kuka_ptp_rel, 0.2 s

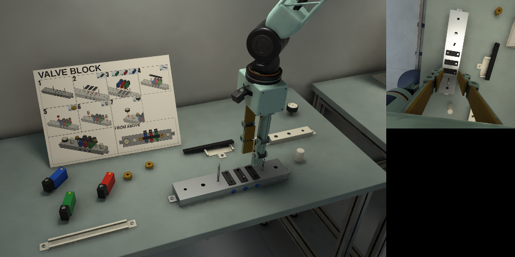R joints 46 25 122 1 32 132, 458 -433 112, 2 0 -100, 1 -100 0, 48. Torso joints 24. Camera 928 338 823, -28 -76 -58, -94 34 1

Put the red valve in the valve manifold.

PTP_REL {A1 -0.13, A2 1.00, A3 -4.94, A4 4.06, A5 4.64, A6 -8.18}
GRIP(41.6)
